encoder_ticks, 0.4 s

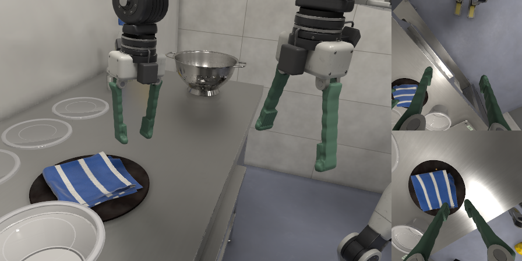R joints 125 10 -124 39 -69 29 21, 763 -277 111, 7 1 -100, -98 -21 -7, 40. L joints 132 -7 -104 68 -81 20 164, 585 -27 184, 0 0 -100, 0 100 0, 124. Torso joints 458. Camera 949 301 421, -44 -78 -45, -88 46 7
3468,2161,633,2493,1259,2373,2292,40,3553,1972,868,2822,1124,2270,3918,124,458

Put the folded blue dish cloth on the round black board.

3472,2132,597,2458,1217,2434,2265,40,3553,1973,868,2823,1124,2269,3919,124,458
